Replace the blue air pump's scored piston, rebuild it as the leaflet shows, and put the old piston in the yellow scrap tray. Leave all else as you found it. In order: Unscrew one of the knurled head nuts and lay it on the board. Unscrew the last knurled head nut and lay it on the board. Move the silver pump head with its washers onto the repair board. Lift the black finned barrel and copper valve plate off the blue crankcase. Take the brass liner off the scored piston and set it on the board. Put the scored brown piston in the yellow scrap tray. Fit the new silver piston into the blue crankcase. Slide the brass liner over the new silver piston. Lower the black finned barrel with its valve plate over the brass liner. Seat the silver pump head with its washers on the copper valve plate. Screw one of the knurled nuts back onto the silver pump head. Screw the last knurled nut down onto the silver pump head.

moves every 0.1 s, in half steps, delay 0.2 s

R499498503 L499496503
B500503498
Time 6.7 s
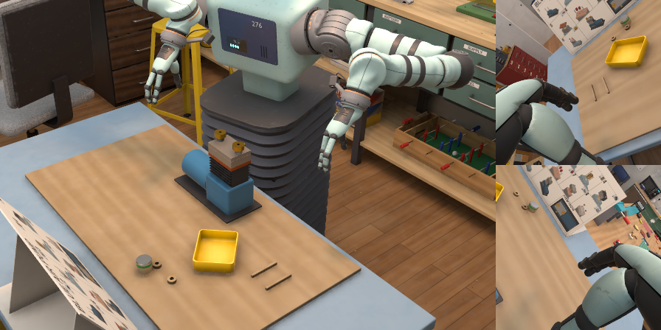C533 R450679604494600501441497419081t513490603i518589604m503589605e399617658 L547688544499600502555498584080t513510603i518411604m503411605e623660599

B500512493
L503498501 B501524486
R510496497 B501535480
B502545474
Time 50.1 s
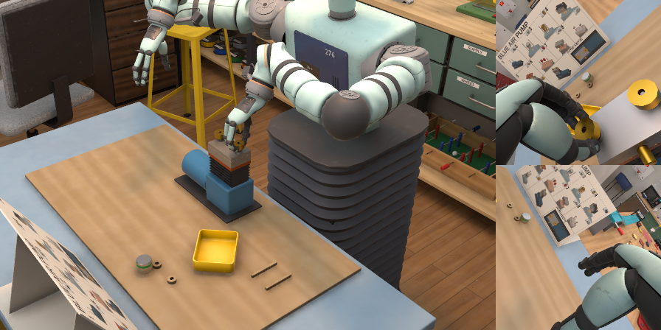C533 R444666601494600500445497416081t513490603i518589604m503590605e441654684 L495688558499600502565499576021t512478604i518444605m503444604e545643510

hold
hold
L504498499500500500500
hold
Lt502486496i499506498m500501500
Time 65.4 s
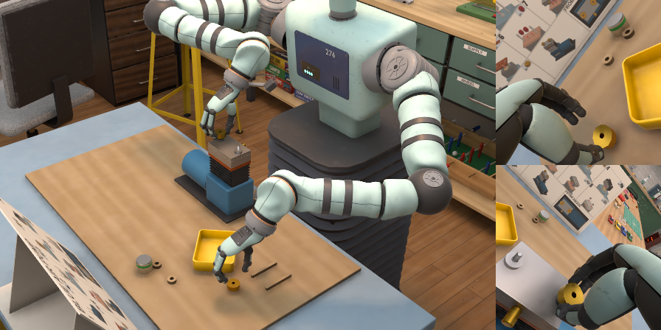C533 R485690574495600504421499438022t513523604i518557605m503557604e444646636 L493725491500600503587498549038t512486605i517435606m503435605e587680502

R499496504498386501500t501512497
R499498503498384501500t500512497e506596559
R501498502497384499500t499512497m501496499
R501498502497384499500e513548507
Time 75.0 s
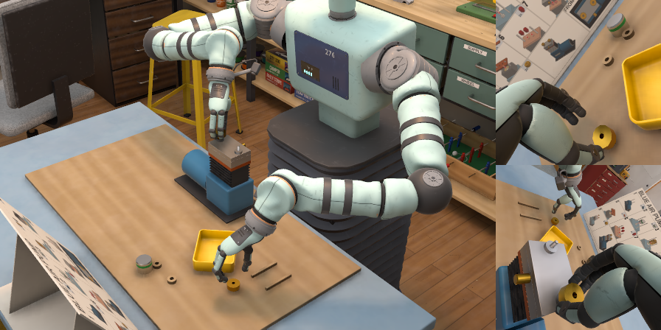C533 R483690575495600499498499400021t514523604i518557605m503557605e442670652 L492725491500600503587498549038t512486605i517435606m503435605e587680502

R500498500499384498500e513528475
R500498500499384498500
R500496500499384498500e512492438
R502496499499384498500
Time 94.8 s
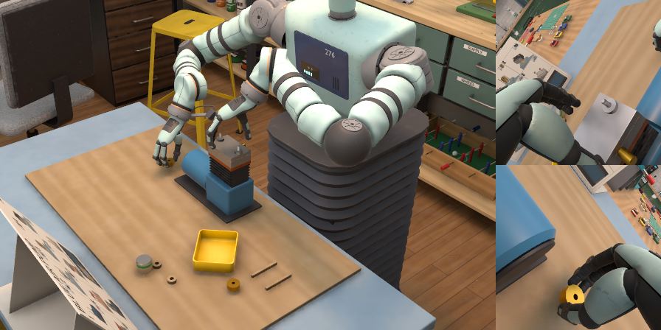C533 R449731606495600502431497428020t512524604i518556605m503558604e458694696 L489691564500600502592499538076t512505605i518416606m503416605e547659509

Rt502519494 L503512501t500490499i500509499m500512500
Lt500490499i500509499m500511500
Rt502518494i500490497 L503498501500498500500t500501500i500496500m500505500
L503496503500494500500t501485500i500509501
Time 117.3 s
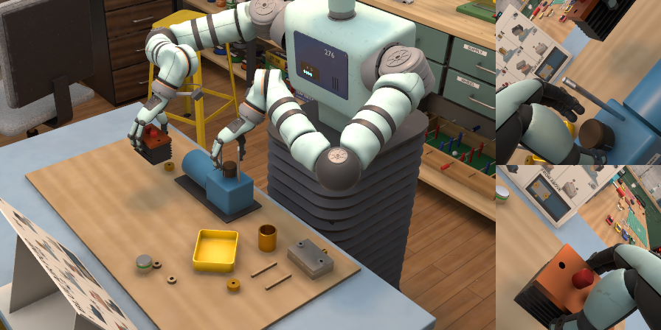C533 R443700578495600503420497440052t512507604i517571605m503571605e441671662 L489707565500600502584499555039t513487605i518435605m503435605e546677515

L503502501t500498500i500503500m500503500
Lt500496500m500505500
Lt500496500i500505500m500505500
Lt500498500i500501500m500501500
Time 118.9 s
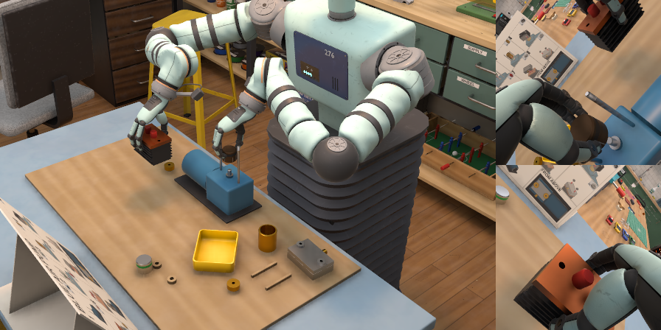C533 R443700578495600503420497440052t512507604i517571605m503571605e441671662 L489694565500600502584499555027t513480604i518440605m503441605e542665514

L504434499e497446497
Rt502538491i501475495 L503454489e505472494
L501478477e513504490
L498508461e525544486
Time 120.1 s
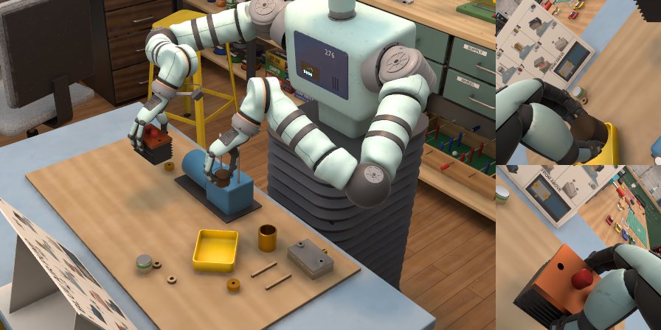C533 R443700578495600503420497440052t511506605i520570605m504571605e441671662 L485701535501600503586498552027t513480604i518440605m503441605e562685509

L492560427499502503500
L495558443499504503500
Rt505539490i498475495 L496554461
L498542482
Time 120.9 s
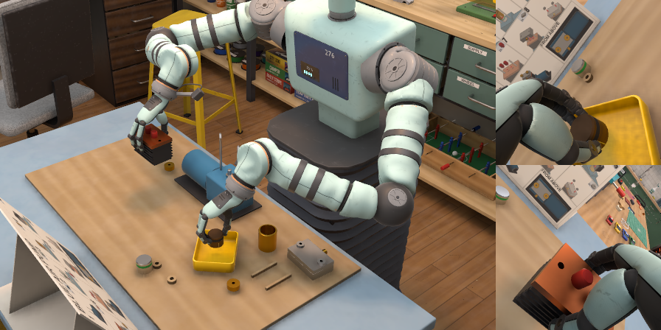C533 R443700578495600503420497440052t512506605i519570605m504571605e441671662 L482722517500600502587499549027t513480604i518440605m503441605e573695512

hold
Rt505539490
L503502501
L503510501
L503520501
L503528503
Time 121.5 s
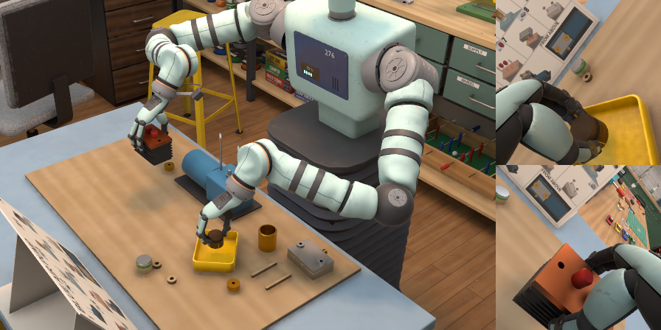C533 R443700578495600503420497440052t513506605i519570605m504571605e441671662 L482723517500600502587499549027t513480604i518440605m503441605e574696512

L503526503
L503516501
L503508501t501492499i499506499m500502500
Lt500501500i500501500m500501500
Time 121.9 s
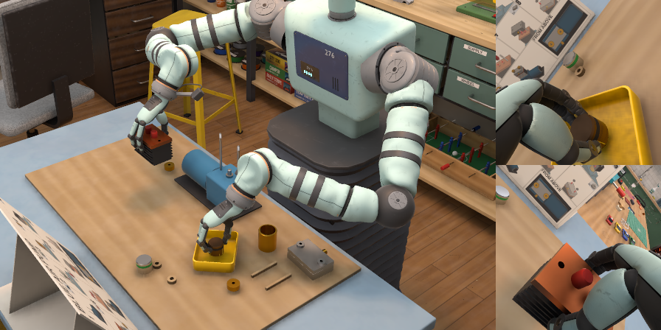C533 R443700578495600503420497440052t513506605i519570605m504571605e441671662 L482729517500600502587499549027t513480604i518440605m503441605e575698513

Li500499500m500499500
L503498501t500501500i500498500m500498500
Lt500501500i500497500m500497500
Lt500502500i500497500m500497500
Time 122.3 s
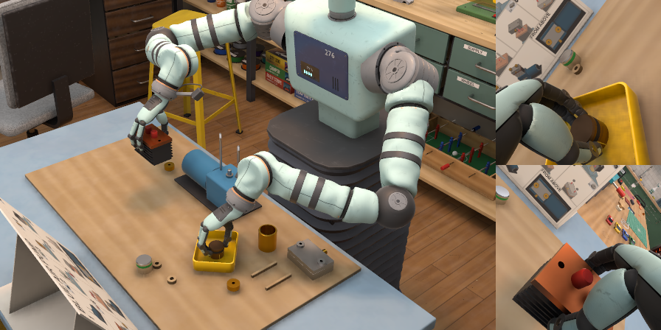C533 R443700578495600503420497440052t513506605i519570605m504571605e441671662 L482730517500600502587499549030t513483604i518439605m503440605e575698514

Lt500508500i500493500m500492500
hold
hold
hold
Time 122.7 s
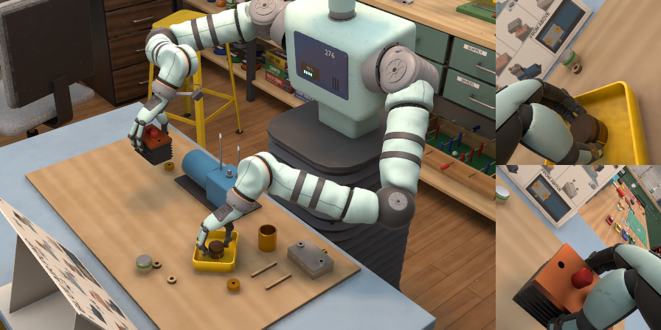C533 R443700578495600503420497440052t513506605i519570605m504571605e441671662 L482731517500600502587499549040t513486605i518434605m503434605e575698514

hold
hold
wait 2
L503488501
L503472501
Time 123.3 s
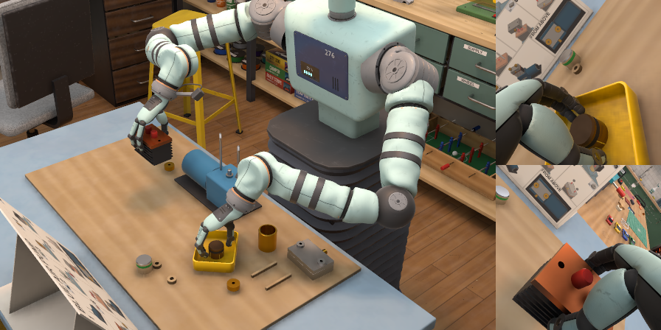C533 R443700578495600503420497440052t513506605i519570605m504571605e441671662 L482731517500600502587499549047t513491604i518431605m503431605e575698514

L498456501
L491446499
L470450492
L445470486
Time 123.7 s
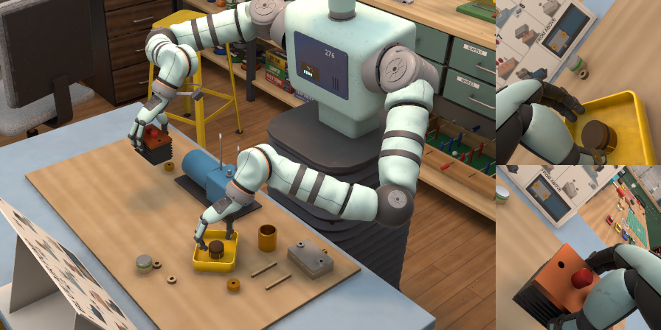C533 R443700578495600503420497440052t513506605i519570605m504571605e441671662 L480721517500600502587499549047t513491604i518431605m503431605e573695512

L424486480
L409492476
L402494474
L404494473
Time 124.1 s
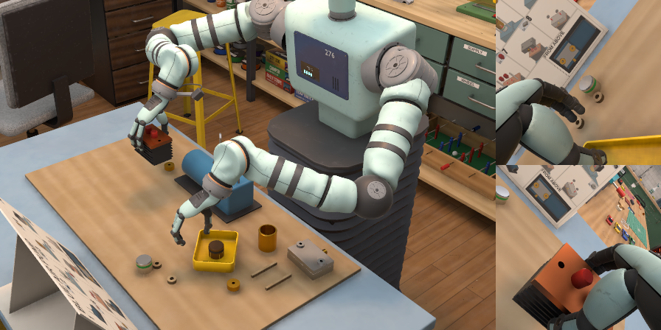C533 R443700578495600503420497440052t513506605i519570605m504571605e441671662 L462719511501600503587498549047t513491604i518431605m503431605e558690515

L418500477
L438512484
L461522489
L484524495
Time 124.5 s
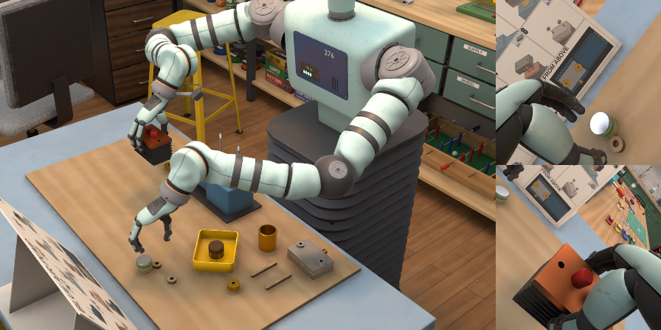C533 R443700578495600503420497440052t513506605i519570605m504571605e441671662 L446720507501600503587497549047t513491604i518431605m503431605e541682522

L499518498
L504508499
hold
hold
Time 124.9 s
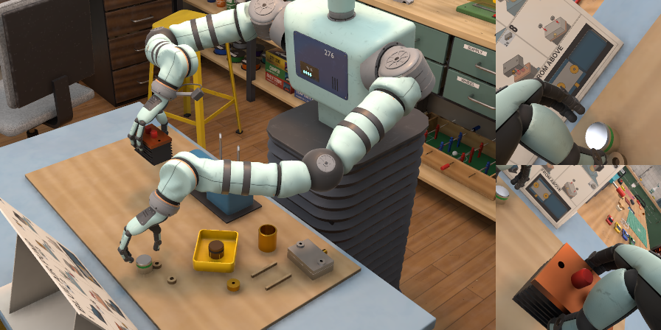C533 R443700578495600503420497440052t513506605i519570605m504571605e441671662 L443725506500600503587498549047t513491604i518431605m503431605e538683525

L505510503
L505524503t500496500i499503500m500503500
L504526501t500491500i500508500m500508500
L504522501t500497500i500501500m500501500
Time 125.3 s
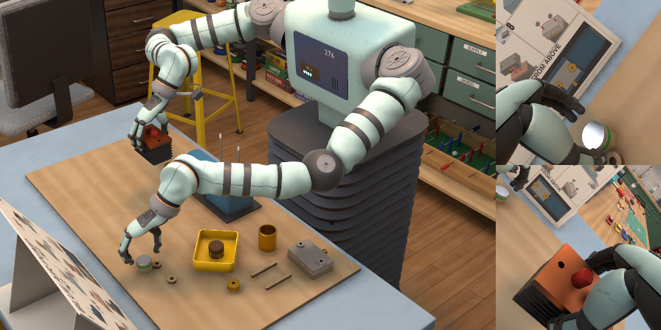C533 R443700578495600503420497440052t513506605i519570605m504571605e441671662 L443728506500600502587499549046t513490604i518431605m503431605e538684525

L504510501t500492499i500504499m500502499
L504500501t500497500i500504500m500503500
Lt500496500
Lt500497500i500504500
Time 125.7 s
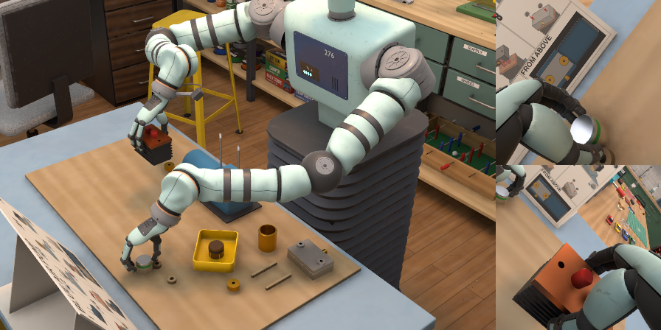C533 R443700578495600503420497440052t513506605i519570605m504571605e441671662 L444732506500600502587499549033t513483604i518438605m503436605e538685526

Lt501500500i500501500m501500500
Lt500494499i500504499m500501500
Lt501488497i499508498m500503499
Lt501484497i499510498m500504499
L503492501t501486497
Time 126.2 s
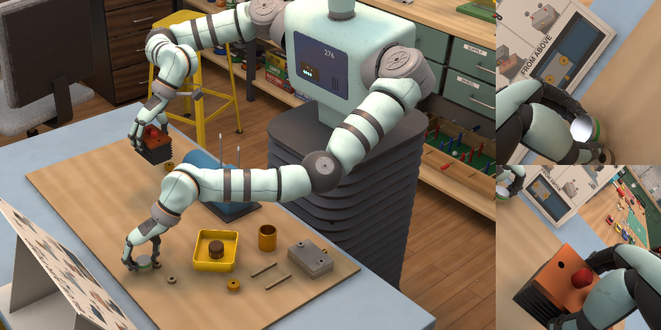C533 R443700578495600503420497440052t513506605i519570605m504571605e441671662 L444732506500600502587499549029t513481604i518439605m503439605e538685526

L503486503t501485497i500512498m500504499
L506474505i500513497m500505499
L511462507
L520448523t502485496
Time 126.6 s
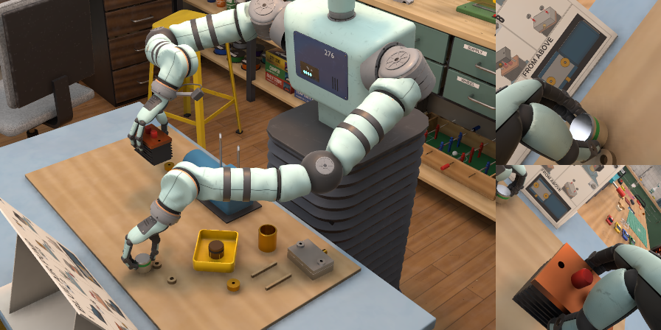C533 R443700578495600503420497440052t513506605i519570605m504571605e441671662 L444729506500600502587499549027t512480604i518440605m503440605e539684526

L534438542500498500500
L548436559t502487497i499510498m500502500e529506478
L557438568501498497500t502488497i499509498m500501500
L561440573501498497500t502490497i499508498m500499500
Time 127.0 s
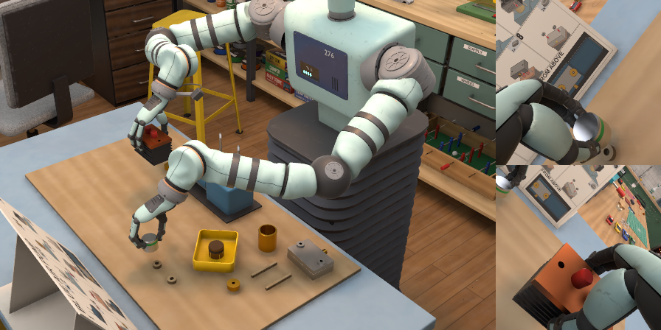C533 R443700578495600503420497440052t513506605i519570605m504571605e441671662 L452715517499600502586500550026t512480604i518439605m503443605e544686521

L559440574t502492498i499507498m500498500
L556442573501496497500t502493499i499507499
L556442573t502491498i499510498m501501500
L559440574501498497500t502486497i500513497m501503499
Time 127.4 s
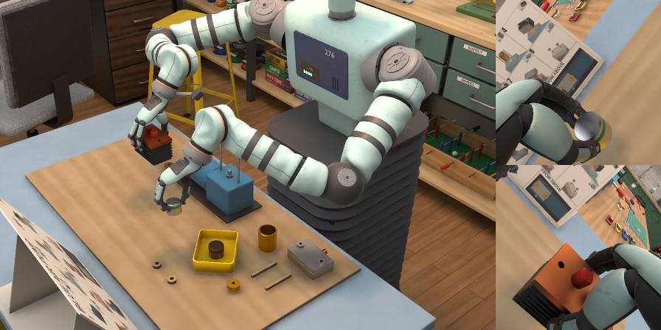C533 R443700578495600503420497440052t513506605i519570605m504571605e441671662 L464703533500600502585499552027t513480604i517439605m503441605e548688519

L559438576501498497500
L559436574501498497500t502484496i500514497m500504499e480456489
L557436575500498500500m500503500e479416473
L556438573499498498500t502486496i499513497m500502500e477382467
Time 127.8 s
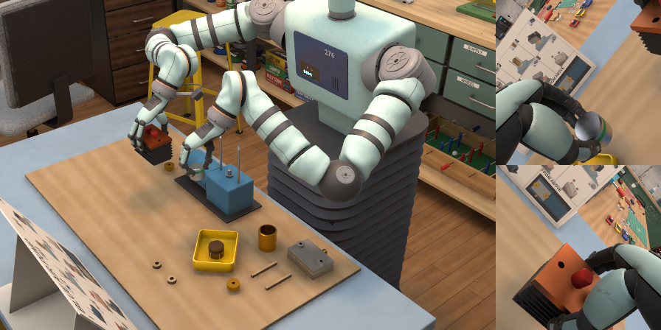C533 R443700578495600503420497440052t513506605i519570605m504571605e441671662 L475692547499600502585499553026t513479604i518439605m504443604e546683518

L555442569501498497500t502488497i499511498m500501500e480364475
L547458557503498497500t501491498i499509498m500499500e484390490
Ri498475494m501486497 L536478543503498497500t501493498i499507498e488436502
L523510526501498497500t501495499i499506499m500498500e491490505
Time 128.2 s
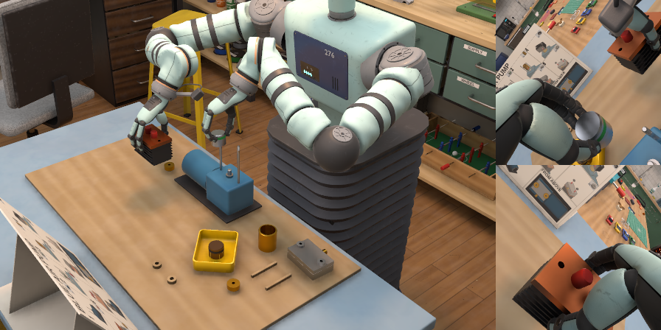C533 R443700578495600503420497440052t513506605i519570605m504571605e441671662 L487681562499600502584500555026t513479604i518439606m504443605e542657512

L512538513t501495499e497532505
L508556506t502491498i499509498m500501500e504558505
L505562503t502486497i500513497m500503499e510570505
L505564503502500499500t502484496i500514497m500504499e513574507
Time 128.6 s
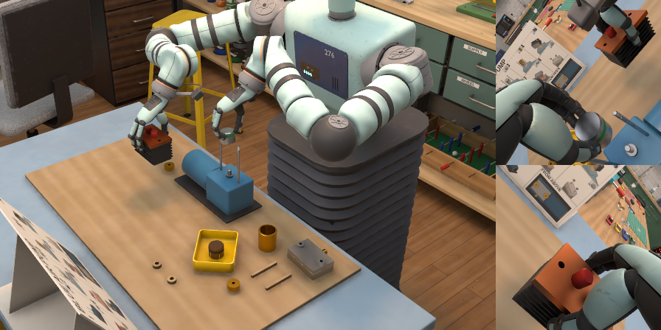C533 R443700578495600503420497440052t513506605i518570605m504571605e441671662 L489688565500600502583499555027t513480604i518439606m504442605e541660513

L504560501e516570510
L503544501m500502500e515556508
L503528501t502487497i499511497m500501500
L503514501t502490498i499510498m500499500
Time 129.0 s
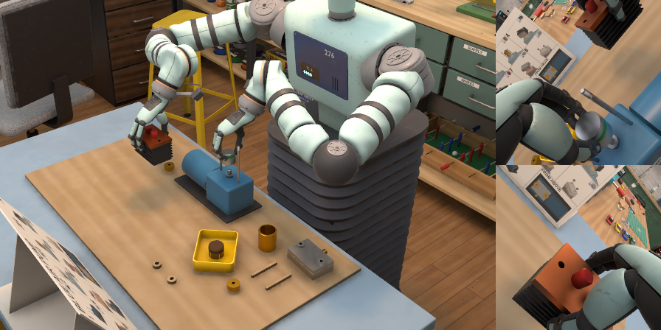C533 R443700578495600503420497440052t513506605i518570605m504571605e441671662 L489702565500600503583498555025t513479604i519439606m503444604e544674515

Lt501492498i499508498
Lt501494499i499507499m500498501
Lt501495500i499506499
L504496501t501493499i499508498m500499500
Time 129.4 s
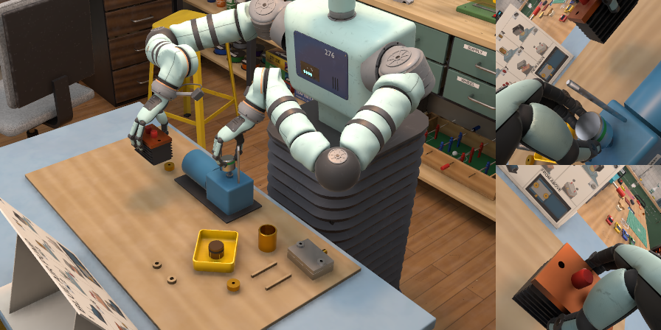C533 R443700578495600503420497440052t513506605i518570605m504571605e441671662 L489704565500600503583498555027t513480604i518439606m503442605e545676515

L508496498504500505500
L509496495509500510500t501494499i500506499
L510498493514500510500t501495499i500505499
L510498493512500511500t501494499i500506499
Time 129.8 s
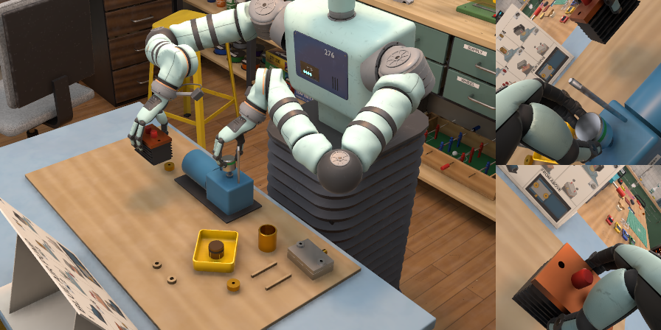C533 R443700578495600503420497440052t513506605i518570605m504571605e441671662 L489704564496600508583499555027t513481605i518439606m503442604e548679514

L507502496507500508500
L504506499t501493498
L503508501t501492498i499507498m500501500
L503508503
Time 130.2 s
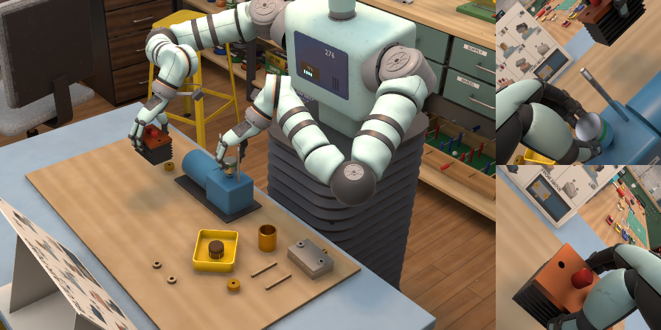C533 R443700578495600503420497440052t513506605i518570605m504571605e441671662 L490705563492599512583500555027t513481605i518439606m503442604e553684513

L503506501t502489498i499510498m500502500
L503506501t502484496i500513497m500503499
L503508501t502483496
L503508501t502484496
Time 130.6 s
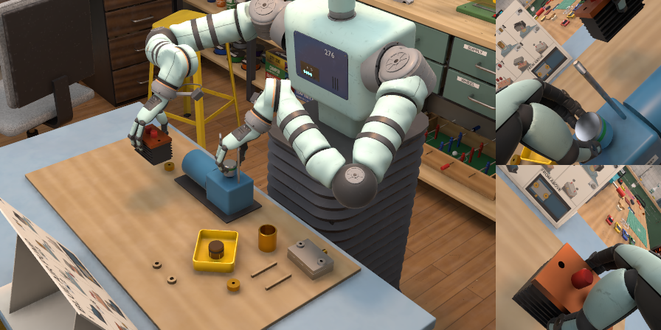C533 R443700578495600503420497440052t513506605i518570605m504571605e441671662 L490708563492599512583500555026t513480604i518440605m503443604e554685514

L503496501t502487497i499511498m500501500
hold
hold
hold
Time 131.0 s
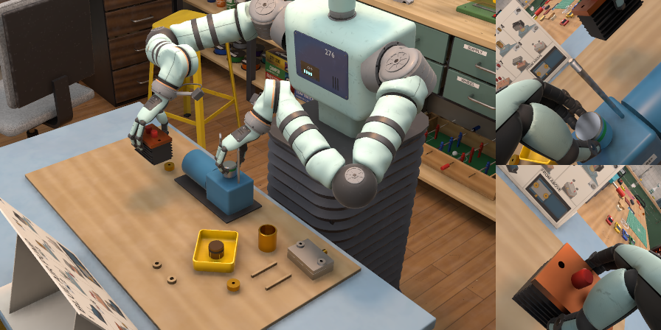C533 R443700578495600503420497440052t513506605i518570605m504571605e441671662 L490708564492599512583500555025t512480604i518439606m503444604e554685514

hold
hold
Rt502539490i499475495m500486497 Lt501489498i500510498m501500500
Lt501495499i500504499m501500500
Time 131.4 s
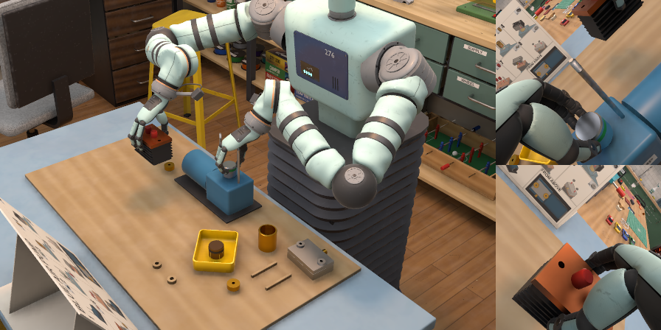C533 R443700578495600503420497440052t513506605i518570605m504571605e441671662 L490708563492599512583500555025t513480604i518439606m503444604e554685514

Lt500501500i500499500m500499500
hold
Lt500502500i500498500m499498500
Lt500502500i500498500m500497500
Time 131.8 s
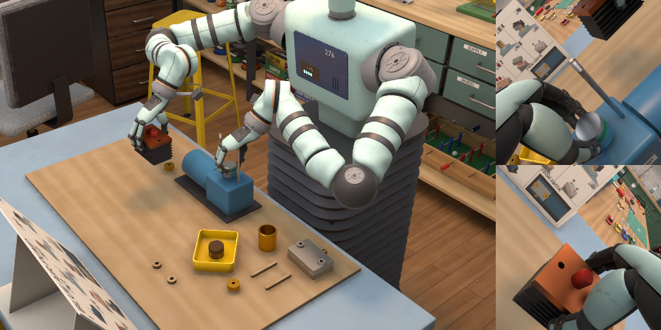C533 R443700578495600503420497440052t513506605i518570605m504571605e441671662 L490708563492599512583500555029t512482605i518438606m503443604e554685514

Lt500504500i500496500m500496500
Lt500509500i500492500m500490501
Li500494500m500490501
hold
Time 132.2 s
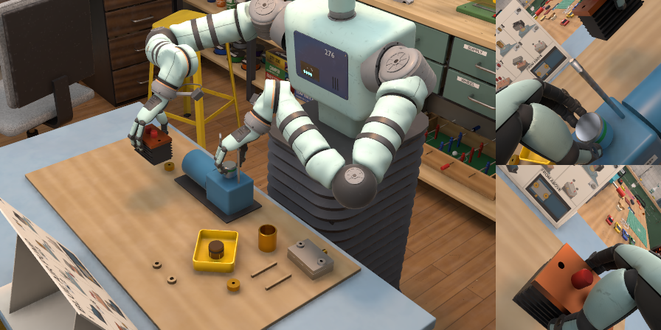C533 R443700578495600503420497440052t513506605i518570605m504571605e441671662 L489708563492599512583500555036t512485605i518434606m503438605e554685514

hold
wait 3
L504496501
L504486501
L504472501
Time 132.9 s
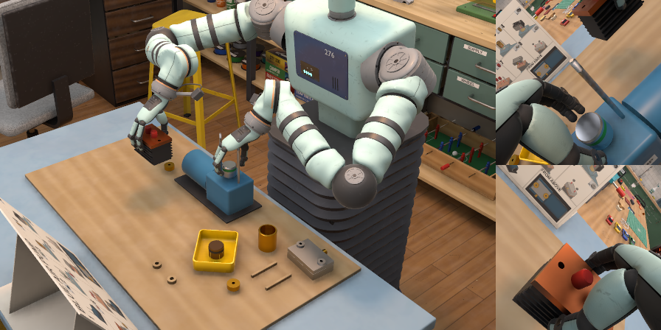C533 R443700578495600503420497440052t513506605i518570605m504571605e441671662 L490708563492599512583500555048t512491605i518430606m503431605e554685514

L503454501500500500500
L503440501
L503434501
L504434501
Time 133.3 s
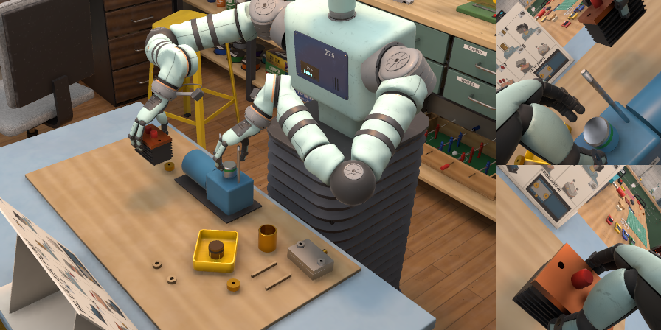C533 R443700578495600503420497440052t513506605i518570605m504571605e441671662 L490699563492599512583500555048t512491605i518430606m503431605e551678512

L504434501
L506438498i500499500m500499500e489450493
L509456489t500504500i500496500m500496500e504474492
L516482478497502499500e521496487
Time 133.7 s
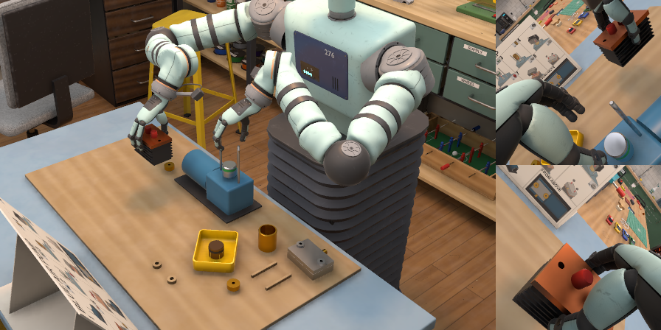C533 R443700578495600503420497440052t513506605i518570605m504571605e441671662 L490687563492599512583500555048t512491605i518430606m503431605e547664510

L524510463497502497500e541526483
L533534450497502497500e559554482
L538548440495504497500e576568483
L542556434494504495500e590572487
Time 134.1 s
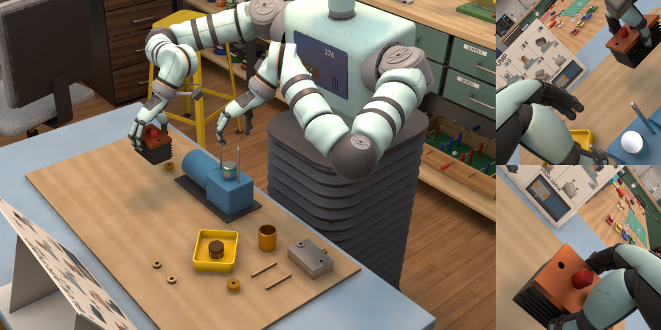C533 R443700578495600502420497440052t513506605i518570605m504571605e441671662 L493686557493599511584500554055t512495605i518427606m503427605e556668506

L544558432494502495500e597570495
L542558433494502495500e597562503
L540560433492504496500
L540560433492504496500
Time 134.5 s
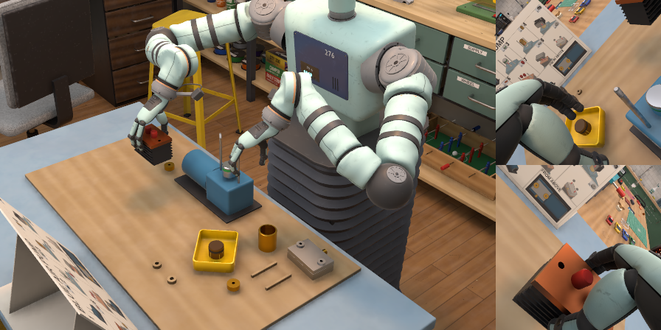C533 R443700578495600503420497440052t513506605i518570605m504571605e441671662 L503701540497600507586499552056t512495605i518426606m503427605e577683504

Rt504539491m499486497 L535560443494502495500
L527558458495502497500
L518548476
L508534493
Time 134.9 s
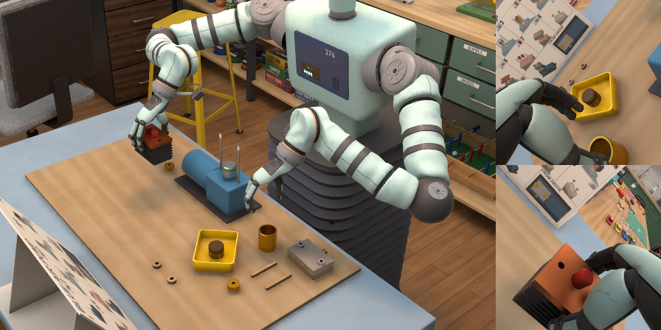C533 R443700578495600503420497440052t513506605i518570605m504571605e441671662 L510713528500600504587498550056t512495605i518426606m503427605e596690507

L503518501
hold
hold
hold
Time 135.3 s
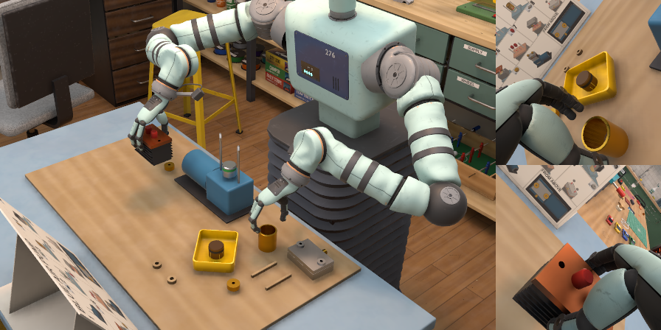C533 R443700578495600503420497440052t513506605i518570605m503571605e441671662 L511720525500600503587498550056t512495605i518426606m503427605e599693509

hold
L499510503
L496524501t501497500i499501500m500503500
L498528501t501491500i499507500m500508500
Rt502539490 L501524502t500488500i500510500m500511500
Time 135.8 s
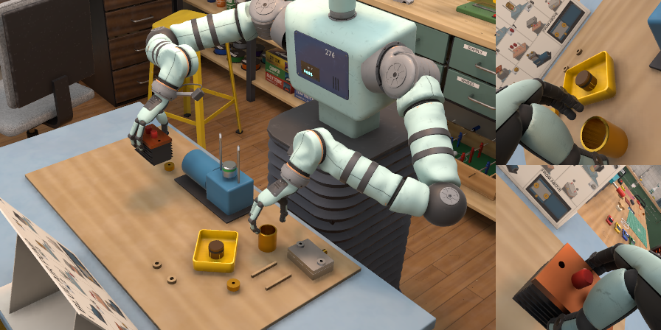C533 R443700578495600503420497440052t513506605i518570605m503571605e441671662 L511723525500600503587498550055t512495605i518427606m503427605e599694510

L503512501t500494500i500510500m500505500
Lt500496500i500504500m500505500
Li500502499m500501499
Lt501490499i500507499m500504499
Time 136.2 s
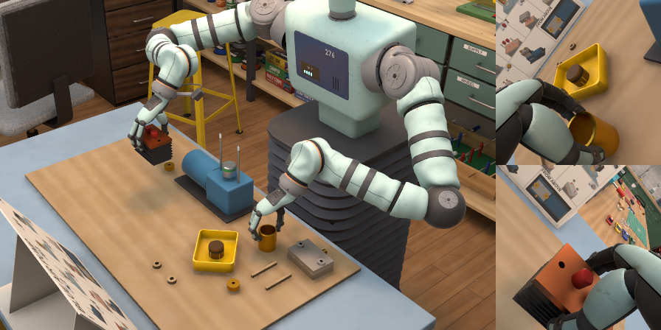C533 R443700578495600503420497440052t513506605i518570605m503571605e441671662 L511727525500600503587498550038t513487605i518435606m503436605e600696511

Lt501483497i500511498m500505499
Lt501481496i499512498m500506499
Lt501480495i499514497m500508498
hold
L501492502
L501488502
L501476502
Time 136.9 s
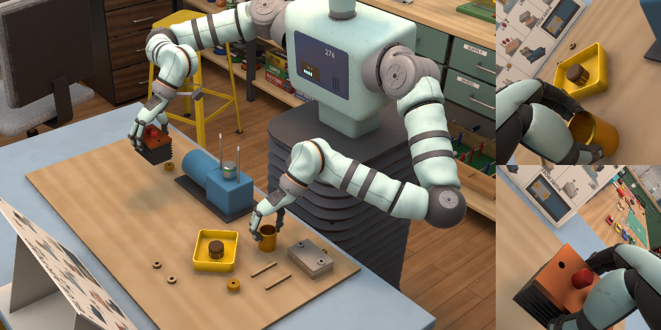C533 R443700578495600503420497440052t513506605i518570605m503571605e441671662 L511726525500600503587498550035t513484604i518436605m503437605e600696511

L500460506
L486440517
L471426528500498500500
L458420540t501482496i500513497
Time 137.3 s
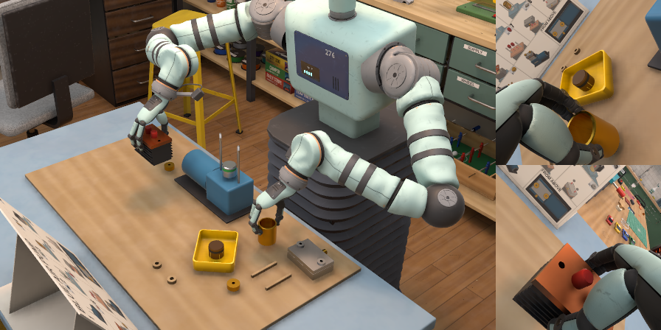C533 R443700578495600503420497440052t513506605i518570605m503571605e441671662 L509718527500600503587499550035t513485604i518437605m503437605e596693509

L450418549500496500500
L447418552t501483496
L450418553500498500500i499512498m501507499
L455420556500498500500t501483497m501506499
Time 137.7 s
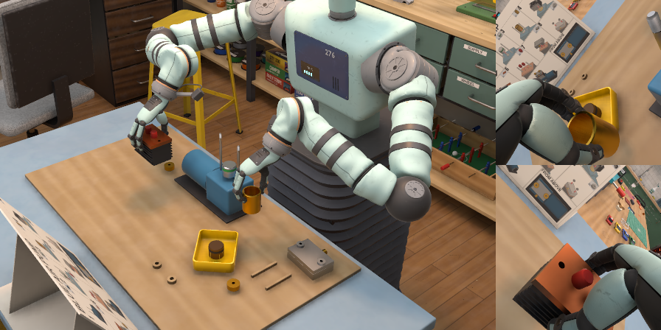C533 R443700578495600503420497440052t513506605i518570605m503571605e441671662 L498701536500600503585498552035t513485604i518437605m503437605e573684506

L460420559500496500500i499511498
L471420568e413412517
Rt501539490m501486497 L484424576500498500500t501485497i500510498e425410521
L497436572500498500500t501486497i500509498m500505498
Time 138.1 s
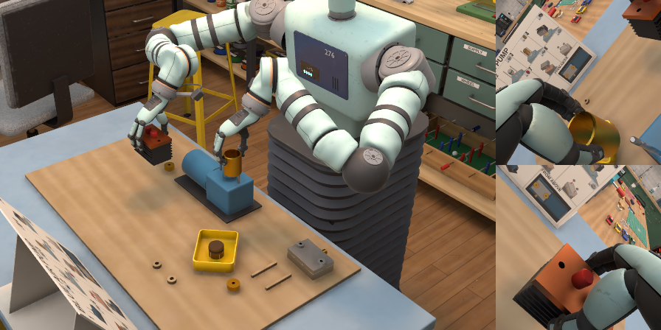C533 R443700578495600503420497440052t513506605i518570605m503571605e441671662 L489685550501600502584498554035t513485605i518437605m503437605e552665507

L504450561501498502500t501487498m500505499
L508480546503498501500t501488498i499508499
L507510529t501484497i499510498
L505538515t501482496i499511498m500506498e492538507
